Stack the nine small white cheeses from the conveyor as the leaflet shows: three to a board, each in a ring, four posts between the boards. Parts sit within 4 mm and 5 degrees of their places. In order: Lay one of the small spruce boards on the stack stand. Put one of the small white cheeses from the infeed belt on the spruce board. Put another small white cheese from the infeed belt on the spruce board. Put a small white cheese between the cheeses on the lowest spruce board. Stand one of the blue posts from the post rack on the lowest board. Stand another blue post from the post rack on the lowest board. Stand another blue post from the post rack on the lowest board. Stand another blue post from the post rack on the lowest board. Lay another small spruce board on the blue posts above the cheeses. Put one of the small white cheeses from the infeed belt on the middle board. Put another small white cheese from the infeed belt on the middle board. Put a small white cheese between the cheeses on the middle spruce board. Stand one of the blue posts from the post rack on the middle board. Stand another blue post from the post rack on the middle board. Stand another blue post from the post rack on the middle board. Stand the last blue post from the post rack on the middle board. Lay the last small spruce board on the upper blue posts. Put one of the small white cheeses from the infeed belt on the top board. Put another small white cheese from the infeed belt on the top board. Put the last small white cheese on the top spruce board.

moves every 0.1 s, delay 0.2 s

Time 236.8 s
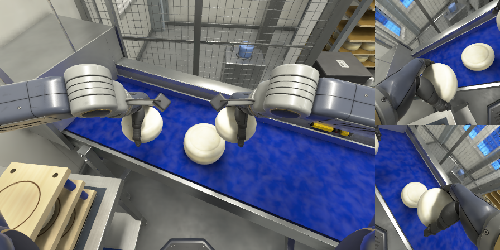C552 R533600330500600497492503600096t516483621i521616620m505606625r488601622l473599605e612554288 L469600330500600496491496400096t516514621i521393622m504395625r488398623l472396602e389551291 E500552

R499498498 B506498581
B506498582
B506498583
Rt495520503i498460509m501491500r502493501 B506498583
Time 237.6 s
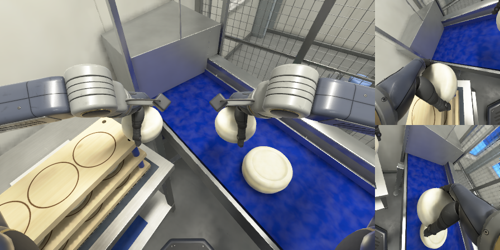C552 R533600330500600496492504600096t516483621i522616620m505606625r488601622l473599605e612554287 L469601330500600496491496400096t516514621i521393622m504395625r488398623l472396602e389551290 E500552

B506497581
B506498579
Lt498486503i498517504 B506498577
B506498575
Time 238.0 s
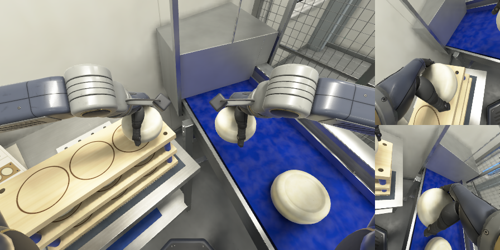C552 R533600330500600496492504600096t516483621i522616620m505606625r488601622l473599605e612554287 L469601330500600496491496400096t515514621i522393622m505395625r488398623l472396602e389551290 E500552

B505498572
B505499569
Lt500485503 B505499567
B505498563
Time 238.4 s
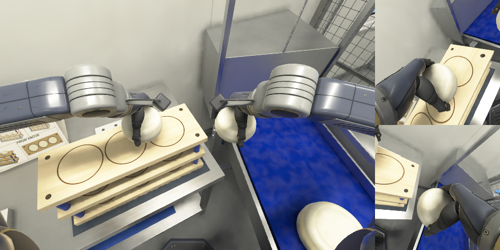C552 R533600330500600496492504600096t516483621i522616620m505606625r488601622l473599605e612554287 L469601330500600496491496400096t515515621i522394622m505395625r488398623l472396602e389551290 E500552

B504498559
B504498555
B504499551
B504499547
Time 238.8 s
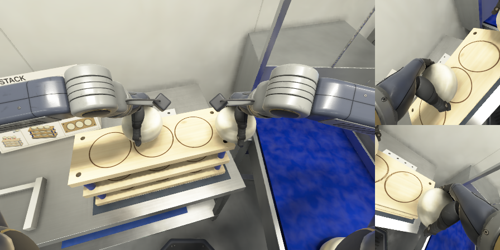C552 R533600330500600496492504600096t516483621i522616620m505606625r488601622l473599605e613554287 L469601330500600496491496400096t516515621i522394622m505395625r488398623l472396602e389551290 E500552

B503499542
B502499538
B502499533
B502499527
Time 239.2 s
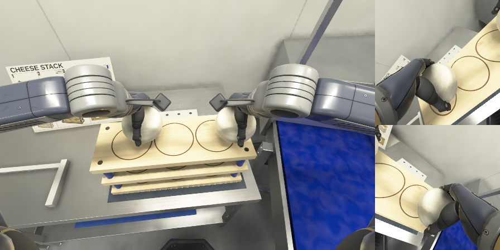C552 R533600330500600497492504600096t516483621i522616620m505606625r488601622l473599605e613554287 L469601330500600496491496400096t516515621i522394622m505396625r488398623l472396602e389551290 E500552

B502499522
B501499517
B501500512
B501500506
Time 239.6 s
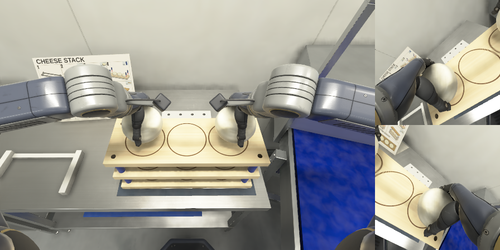C552 R533600330500600497492503600096t516483621i522616620m505606625r488601622l473599605e612554288 L469600330500600496491496400096t516515621i522394622m505396625r488398623l472396602e389551290 E500552

hold
hold
hold
R503506496500501500500 L503507499500502500500
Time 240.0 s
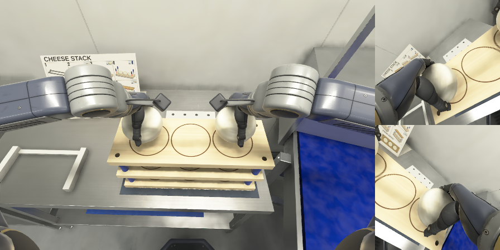C552 R533600330500600497492503600096t516483621i522616620m505606625r488601622l473599605e613554287 L469601330500600496491496400096t516515621i522394622m505396625r488398623l472396602e389551290 E500552

R505515494500503500500 L506516500500503500500
R504517496 L505517500
R502513498 L501513499
R500506498 L500506498501500500500
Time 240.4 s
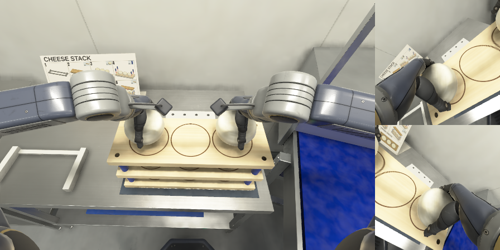C552 R534604329500600496494504600096t516483621i522616620m505606625r488601622l473599605e613556287 L470605331499600496488496401096t516515621i522394622m505396625r488398623l472396602e389553292 E500552

hold
hold
hold
hold
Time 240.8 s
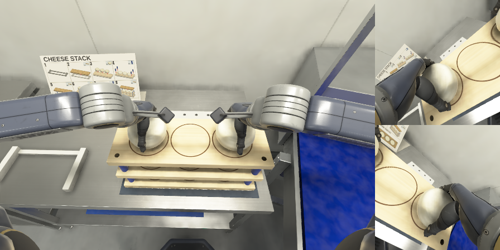C552 R535608329500600496494504600096t516483621i522616620m505606625r488601622l473599605e613558286 L471609331499600497488497401096t517515621i522394622m505396625r488398623l472396602e390556292 E500552

hold
L499498499
hold
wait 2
R500503499 L499503499
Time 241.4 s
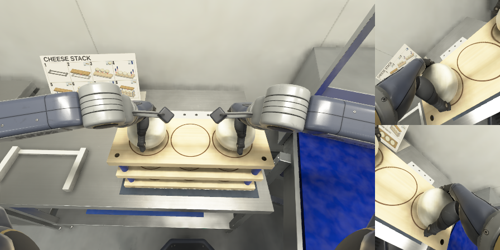C552 R535608329500600496494504600096t516483621i522616620m505606625r488601622l473599605e613558286 L470609331499600497488497401096t517515621i522394622m505396625r488398623l472396602e389556292 E500552

R500509500t497520503r500493502 L498508500e499502499
R499509500e500503502 L499509500
R499508499t496514503i498477508m501493501r500495501e499502501 L500509499t498487503i499513503m500509501e501501501
R500504499t499505501i499491504m500498500r501499500l500501500 L500505498t498496501i500504501m500503500e501504501
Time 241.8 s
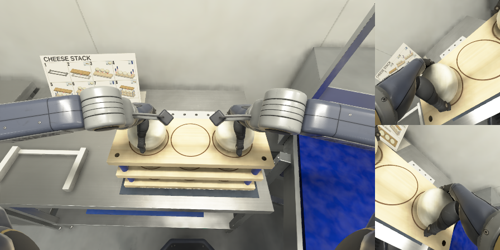C552 R535611329500600496494504600096t516483621i522616620m505606625r488601623l473599605e613559286 L470611331499600497488497401096t517515621i522394622m505396625r488398623l472396602e389556291 E500552

Rt500499500i500501499m500501500r501501499 Lt500501500i500499500m500499500r500499500l500499499
Rt500499499i500503498m500502499r501503500l500502499 Lt500502499i500498499m500498500r500497500l500498498
R500501498t500498500i500506497m500504499r500504500l500503499 Lt500503498i500498498m500498499r500496499l500496497
Rt500499500m500505498r500504499l500503498 Lt502504498i500498498m500497498r500495498l500495497
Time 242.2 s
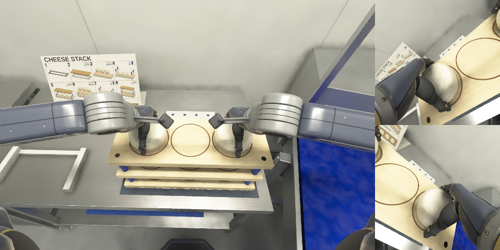C551 R534613330500600497494503600096t516480620i522617619m505607625r488602622l472599605e613560287 L470614332499600497488497401096t516517620i522390621m504393625r488397623l472396602e389558292 E500552

Rt499493495i499508493m500511493r500508495l500511492 Lt499508496i499490494m500489493r500491494l500491494
Rt504490492i499507491m500510493r500512493l499516488 Lm500489494r500492495l500492494
Rt498493493i499502496r499511494 Lt498503498i499495498m500492495r500492495
Rt498500498i500496502r499508496 Lr500493496
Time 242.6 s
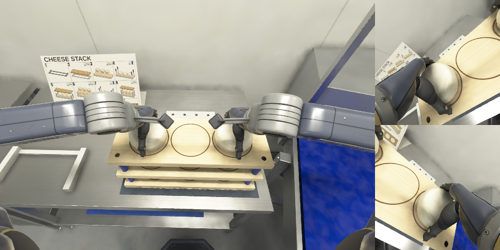C551 R534613329500600496494504600096t516475617i522623615m505615620r488609619l473605602e613560287 L470614332499600497488497401096t517524617i521384617m504386621r488389619l472388597e389558292 E500552

Rt497503502i500494505l499503497 Ll500499499
Rt500503503l499503497
Rt500502502r500501499
Rt500502501m499499501 Lt500501499
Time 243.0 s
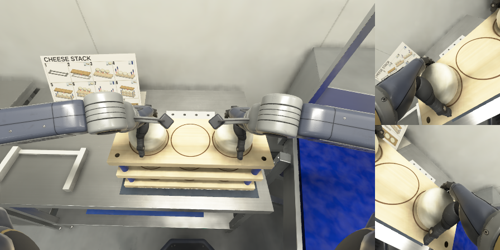C551 R534613329500600496494504600096t515472614i521620615m505620617r487619614l472613596e613560287 L470614331499600497488497401096t515525616i521381616m504381617r488381614l472385594e389558292 E500552

hold
hold
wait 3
R500489499 L500488499
R502478500 L498476499
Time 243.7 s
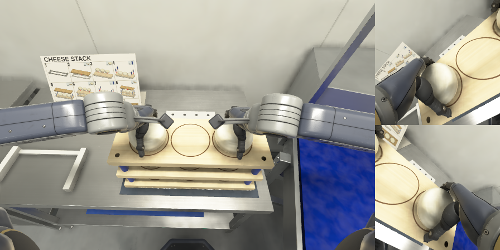C551 R535613329500600496494504600096t515475616i521619616m504619618r487620614l472613595e613560287 L470614331499600497488497401096t516525615i521382616m504381617r488380614l472385594e389558292 E500552

R510476504 L488470500
R520479509500501500500t500496497i500503497m500504496r500504497l500504497 L475469501t500505497i500495496m500495496r500495496l499496496e482486474
R531492514500503500500t500495497i500505497m500505496r500505496 L462477502501498500500e477493463
R540506519500506500500t500496497i500504497l499504496 L453486503501495500500l499496496e476501457
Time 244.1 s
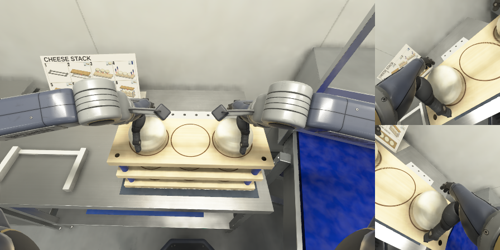C552 R536606330500600497494503600096t515475616i521619616m504619618r487620613l472613595e614557285 L468605332499600497488497401096t516525615i521382616m504381617r488380614l472385594e387554289 E500552

R543513521501507500500l499504496 L449491504501494499500l499496496e479506454
R543515521501506500500t500499499 L449493505501495499500e482508454
R542516520501505500500 L454495504501496500500e488506461
R542516520501505500500 L461496503501497501500
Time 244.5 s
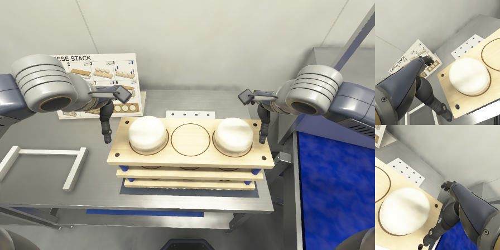C551 R553607339500600497502503600096t515470612i521624613m504624614r487625610l471618591e621559274 L448597334500600498494498400096t516530612i521377612m504376613r488376610l471382592e377553271 E500552

R542518520500506500500e504509487 L472496502501498500500
R542519520501506500500e502509490 L483497501501498500500
R539523519501506500500e501512493 L492499500
R537527517501506500500e499514497
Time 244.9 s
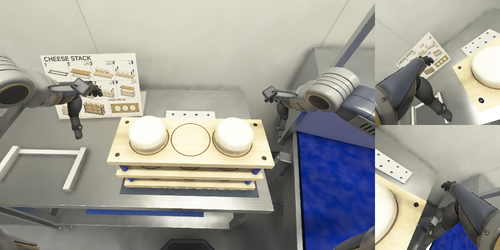C551 R572614348499600497510503599096t515469612i521624612m504624614r487625610l471620589e624564266 L431596336501600500499500400096t516530612i521377612m504376613r488375610l471380590e373556256 E500552

R532531515501504500500
R527535513501503499500 L500499499
R519536508
R510532504e496516501
